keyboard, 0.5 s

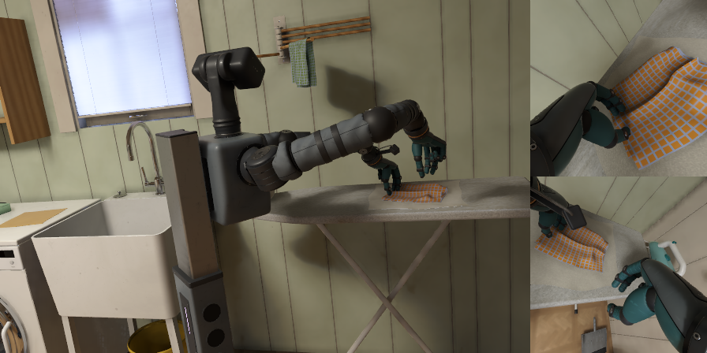R 437 344 1311, 0 100 0, 74 -1 67, 28, tips 15 25 124, 24 69 126, 6 69 126, -10 40 66, -21 39 59. L 396 459 1550, 11 99 1, -69 8 -72, 27, tips 15 -25 125, 24 -68 125, 7 -68 125, -10 -40 66, -21 -40 59. Camera 1357, -3 22 97, 99 12 0

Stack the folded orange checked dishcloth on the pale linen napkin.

L> d1 f1 w2 i1 l1 x18 thumb 0 -6 0 index 0 9 0 middle 0 6 1
